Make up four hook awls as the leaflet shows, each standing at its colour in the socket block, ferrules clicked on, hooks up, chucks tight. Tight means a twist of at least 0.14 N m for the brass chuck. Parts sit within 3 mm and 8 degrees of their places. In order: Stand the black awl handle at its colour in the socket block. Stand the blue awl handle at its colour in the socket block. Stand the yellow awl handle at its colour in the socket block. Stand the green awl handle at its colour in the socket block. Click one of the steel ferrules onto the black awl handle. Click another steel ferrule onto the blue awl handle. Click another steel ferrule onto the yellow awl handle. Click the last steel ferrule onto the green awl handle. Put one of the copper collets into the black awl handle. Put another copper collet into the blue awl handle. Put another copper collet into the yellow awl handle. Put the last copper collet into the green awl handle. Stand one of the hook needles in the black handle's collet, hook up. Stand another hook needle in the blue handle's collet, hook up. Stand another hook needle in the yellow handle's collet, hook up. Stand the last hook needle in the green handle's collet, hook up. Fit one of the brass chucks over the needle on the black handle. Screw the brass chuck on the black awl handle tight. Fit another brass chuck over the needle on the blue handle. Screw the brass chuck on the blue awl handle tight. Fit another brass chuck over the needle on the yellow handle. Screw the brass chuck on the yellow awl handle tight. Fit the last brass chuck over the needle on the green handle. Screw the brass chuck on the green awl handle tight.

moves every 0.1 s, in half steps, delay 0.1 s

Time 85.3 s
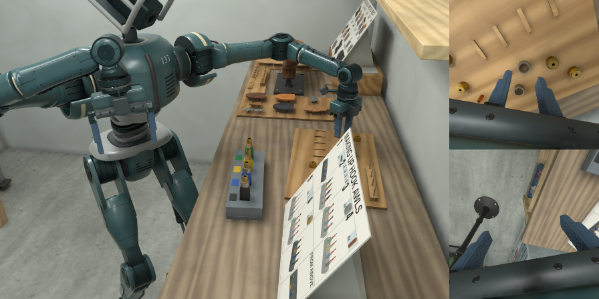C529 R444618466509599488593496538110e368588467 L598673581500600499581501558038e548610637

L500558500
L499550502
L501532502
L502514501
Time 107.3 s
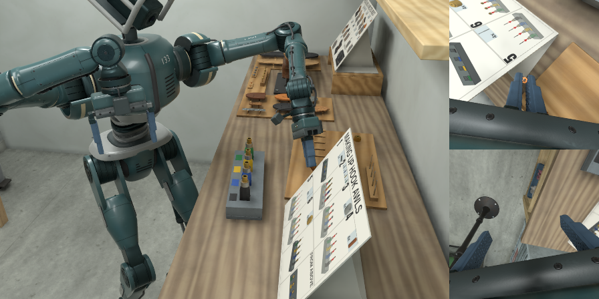C529 R444618466509599488593496538110e368588467 L557658506514583446494555583007e551593608

L470494487508566450500e499496489
L472494488510564451500e502506494
L470494487513566450500e500500487
L469492487513566450500e496486484
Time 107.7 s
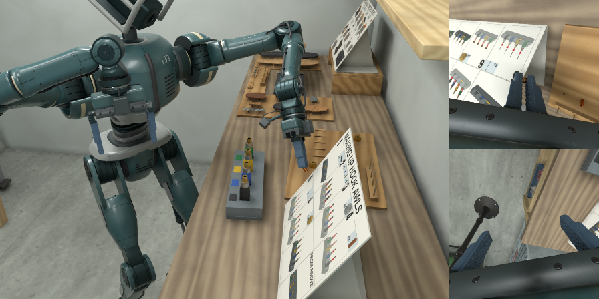C529 R444618466509599488593496538110e368588467 L552657504517580443551542575007e551592607

L468492488515568448500
L469492491517568449500
L470492489519568449500e497492480
L470494487519566449500
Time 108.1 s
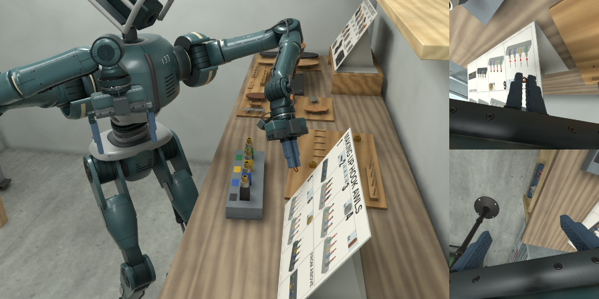C529 R444618466509599488593496538110e368588467 L545655501518580442591509541007e550589603

L469496487519566449500
L470494489521568450500
L470492489523568450500
L467494490525568451500e490482472
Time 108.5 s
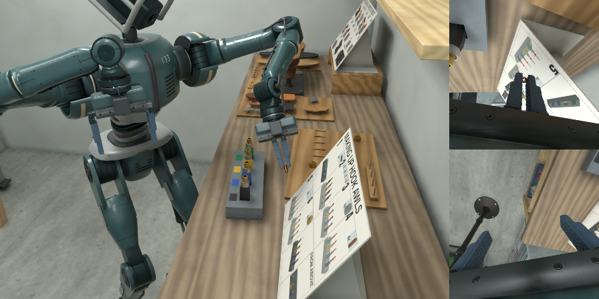C529 R444618466509599488593496538110e368588467 L539654499520580444595471493007e549586598

L465496492526566454500e490488470
L467498492526566455500e486482469
L467496490526568455500
L467494490528570456500
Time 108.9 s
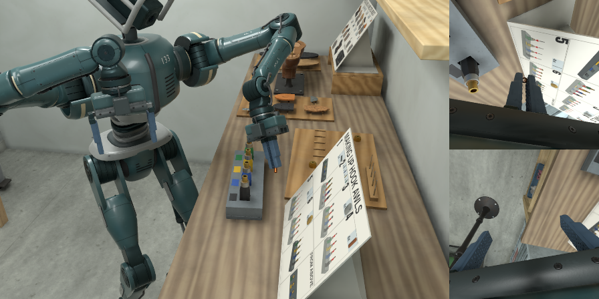C529 R444618466509599488593496538110e368588467 L532653497522582448565448445007e546582592

L467494490529570458500
L467496490530570461500
L465496492530570461500e473472463
L464494496530570463500e472472467
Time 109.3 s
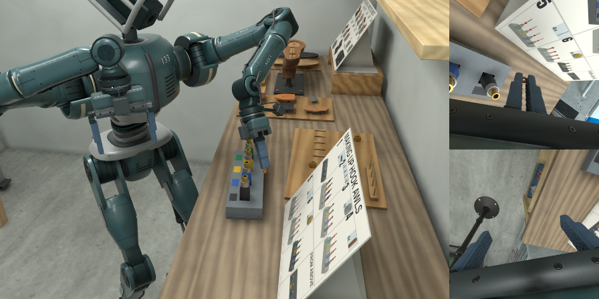C529 R444618466509599488593496538110e368588467 L525652495523585453512450414007e542577585

L462494501531570465500e475476472
L458494517530570467500e478478483
L452494530530570469500e480476490
L456504535529566473500e485484494
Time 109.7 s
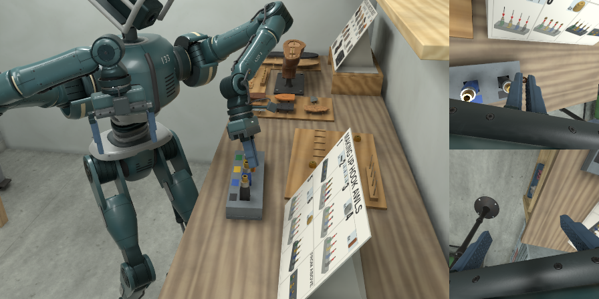C529 R444618466509599488593496538110e368588467 L516650496523589460456473414007e536572579

L468514530528558477500e489492488
L484522518520542483500e495500488
L493520508511526491500e498504491
L497514503505514497500
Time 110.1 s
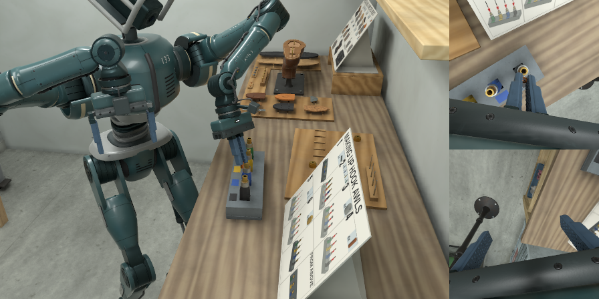C529 R444618466509599488593496538110e368588467 L510653502524591467422498437007e534569577

hold
L500500500500500500500
hold
L501500498
L505502489
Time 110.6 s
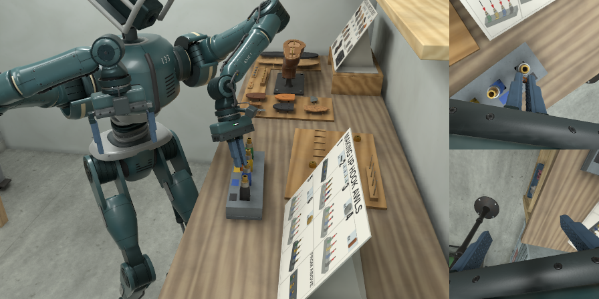C529 R444618466509599488593496538110e368588467 L509654503524592467419500442007e534570577

L511506483501500496500
L513506483503500484500
L510504486503500470500
L504504493503500461500
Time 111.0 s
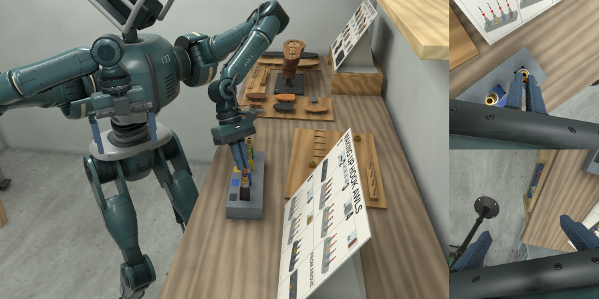C529 R444618466509599488593496538110e368588467 L511655500528591468419505442007e532570573

L499508498505500462500
L498508499503500476500
L498506499501500490500
L498506501
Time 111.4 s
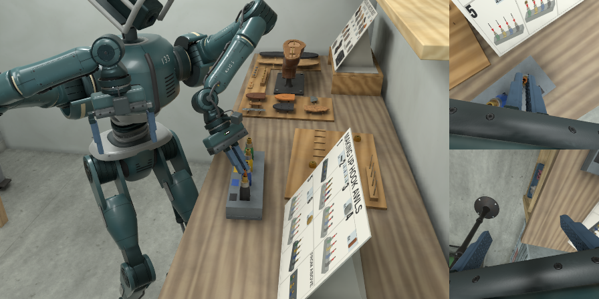C529 R443618466509599488593496538110e368588467 L511657499549582470422525442007e523568564

L493504502499500502500
L498502501499500516500
L504502501497500532500e544510542
L508502500494500540500
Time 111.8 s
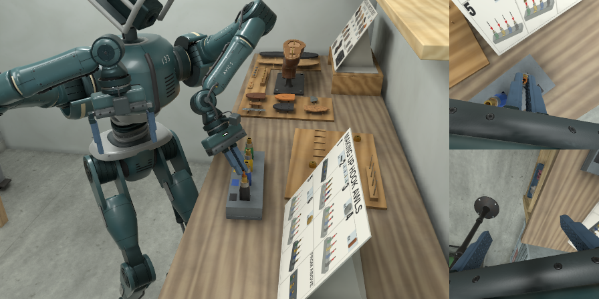C529 R443618466509599488593496538110e368588467 L510657499546583470422523442007e524569564

L508502502495500538500
L504502501497500524500
hold
hold
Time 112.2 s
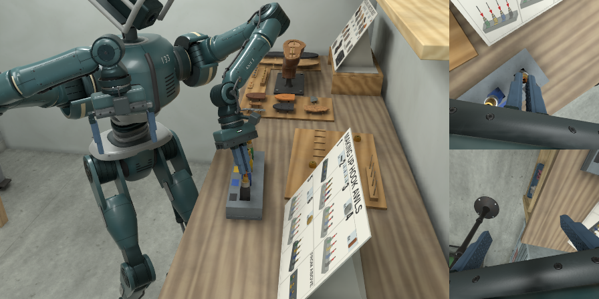C529 R444618466509599488593496538110e368588467 L512658499524591468419501442007e534572574

L498502499
L500506500
L500506500
L500506500
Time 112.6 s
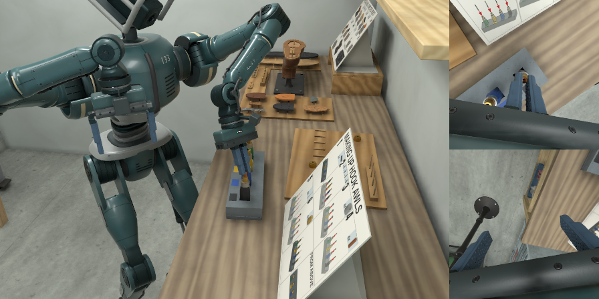C529 R444618466509599488593496538110e368588467 L512658499524591468419501442007e534573574

hold
L500502500500500500514
L500500500500500500512
hold
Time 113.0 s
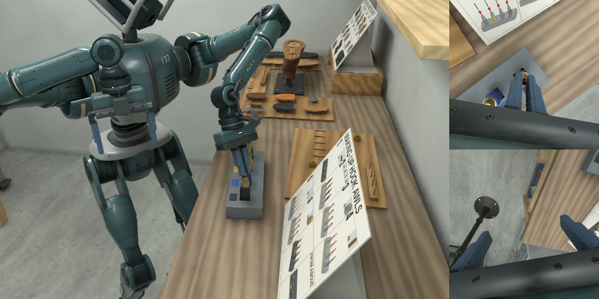C529 R444618466509599488593496538110e368588467 L512659499524591467419501442011e534573573

hold
hold
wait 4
L501492498
L502482499499500502503
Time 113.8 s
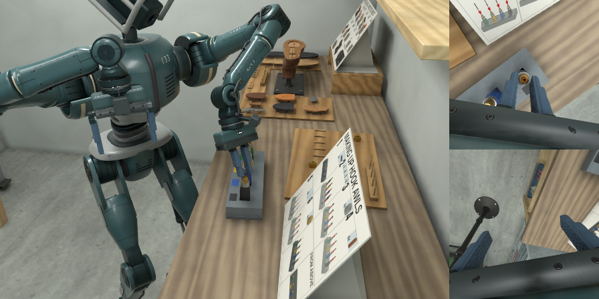C529 R444618466509599488593496538110e368588467 L512659499524591468419501442019e534573573

L517476505501496502500
L538476513503492505500
L570488523505488510500
L596502535508482515500e548542562
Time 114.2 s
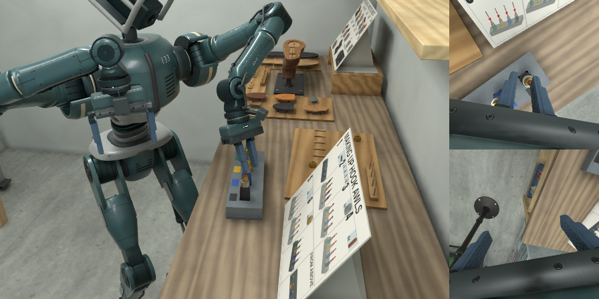C529 R443618466509599488593496538110e368588467 L517654501523592469421500439022e536572577

L616516545511478518500e548550564
L628522548512476516500e543556561
L635526546513476514500e535560550
L636528542513476514500e524552530
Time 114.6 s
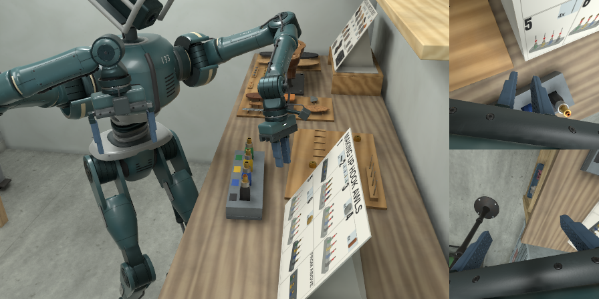C529 R444618466509599488593496538110e368588467 L542658509516597480432496427022e546582590

L634528540512476516500e515540513
L631526537512476516500e509534497
L627524537513478514500e506536481
L621522536513478512500e500534465
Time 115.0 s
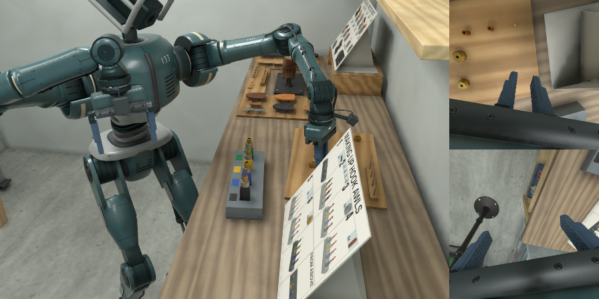C529 R444618466509599488593496538110e368588467 L570663517506599491446496416022e550591594

L601524532512480508500
L577528523511484505500
L544528513505490504500
L520522504502494501500
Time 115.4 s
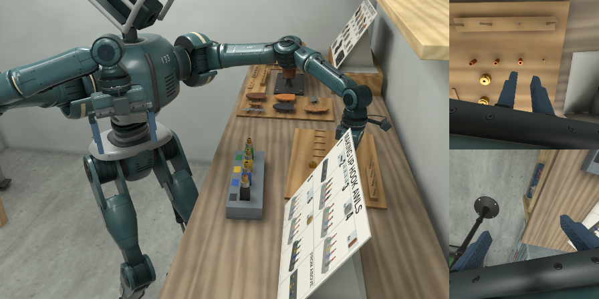C529 R444618466509599488593496538110e368588467 L590669523500600500457500410022e549599586

L506512502
hold
hold
hold
L500512500
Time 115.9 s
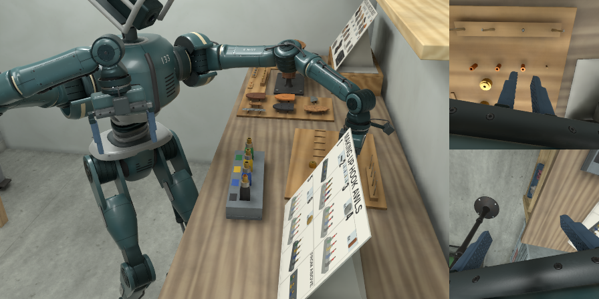C529 R444618466509599488593496538110e368588467 L591671523500600500459500409022e549602584

L500526500
L499542502
L499550502
L499544502
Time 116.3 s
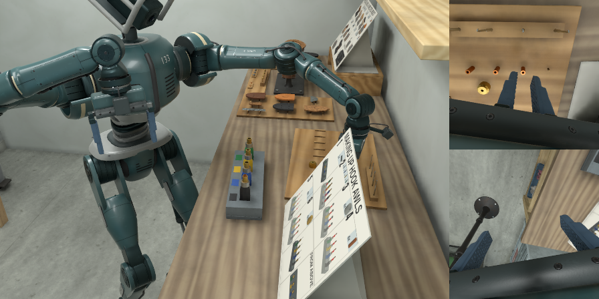C529 R444618466509599488593496538110e368588467 L591676523500600500459500409022e549604583

L498530499
L499514498500500500500
hold
hold
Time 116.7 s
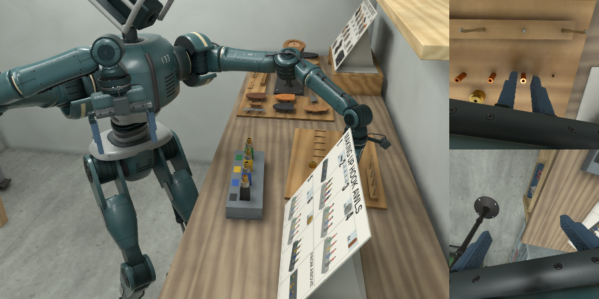C529 R444618466509599488593496538110e368588467 L591683523500600500459500409022e549608583

hold
L500500500500500500478
hold
hold
hold
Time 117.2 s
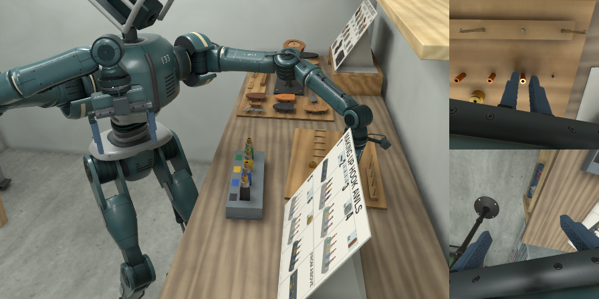C529 R444618466509599488593496538110e368588467 L591683523500600500459501409013e549608582

hold
hold
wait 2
L499494498
L499486498
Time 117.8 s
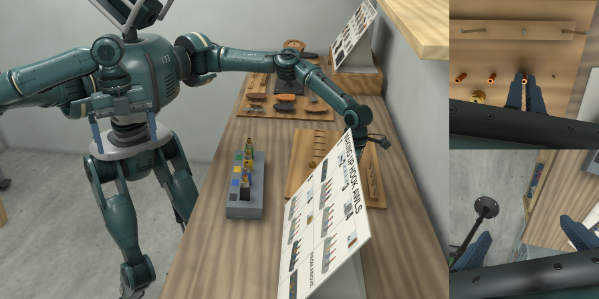C529 R444618466509599488593496538110e368588467 L591683523500600501459501409007e549608582

L498472499
L498460499e501472504
L502452499
L502452501
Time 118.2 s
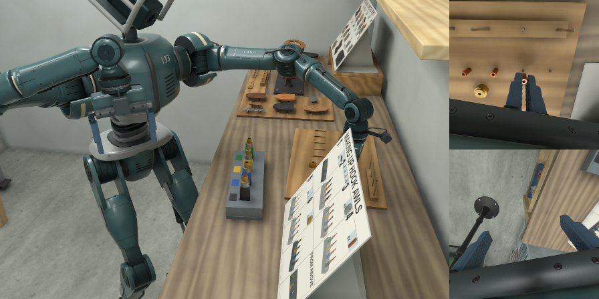C529 R444618466509599488593496538110e368588467 L591677523500600500459500409007e549605583

L491454502
L473456500500498500500
L439460495500494500500
L407466489502490501500e501458534
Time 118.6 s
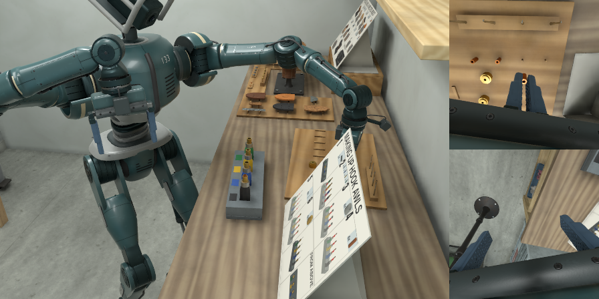C529 R444618466509599488593496538110e368588467 L587667523501600500460500409007e549599586

L384470489502490501500e497456532
L372470489499488502500e495456526
L364472487499488502500
L359472482501488502500
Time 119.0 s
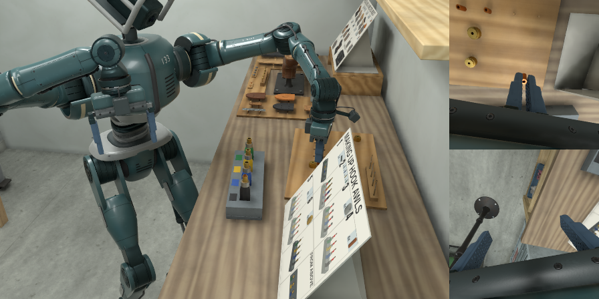C529 R444618466509599488593496538110e368588467 L563661521501600500467500406007e549590593

L360472480501488502500e486466483
L361470482499486502500e480460475
L366468488499486502500e477460472
L376470490502488501500e476466468
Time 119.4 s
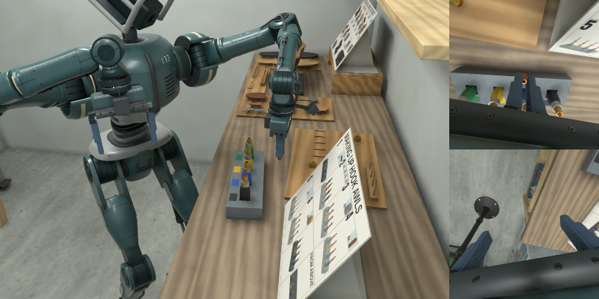C529 R444618466509599488593496538110e368588467 L534654518500600500476500403007e546583591

L393484494502490501500e479474467
L416504496499492502500e484484470
L450516500499494502500
L477518500
